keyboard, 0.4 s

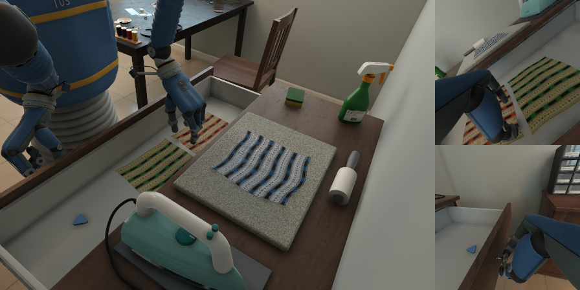R -456 682 586, 42 85 -32, -59 -1 -81, 15, tips 24 39 199, 30 87 200, 11 72 101, -19 69 90. L -74 684 850, 2 100 -2, -76 3 65, 46, tips 27 -25 198, 27 -124 200, 10 -70 120, -18 -64 107. Camera 730, 5 65 76, 100 -8 0

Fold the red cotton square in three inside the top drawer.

R> x15 L> a3 f2
